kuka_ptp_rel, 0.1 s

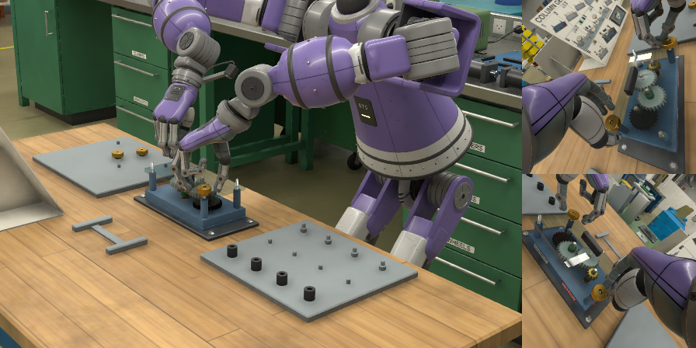R joints 139 48 -118 126 57 -54 69, 484 -98 91, 1 -2 -100, 92 40 0, 0, tips 13 49 120, 23 60 124, 6 54 122, -10 42 58. L joints 135 44 -116 102 94 -37 8, 551 88 95, 1 1 -100, -65 76 0, 37, tips 16 -21 124, 24 -73 125, 6 -72 125, -10 -40 66. Torso joints 405. Base. Camera 1407 1311 662, -59 -73 -34, -78 63 1

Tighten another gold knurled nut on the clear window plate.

R: PTP_REL {A1 0.41, A2 0.97, A3 -0.72, A4 -1.19, A5 3.30, A6 3.66, A7 -7.66}
R: GRIP(31.9)
R: SET_index({index_x 0.4, index_y 2.2, index_z -0.2})
R: SET_ring({ring_x -0.4, ring_y 0.3, ring_z 1.1})
L: PTP_REL {A1 -0.02, A2 -0.33, A3 0.00, A4 -0.17, A5 -0.06, A6 -0.04, A7 0.20}
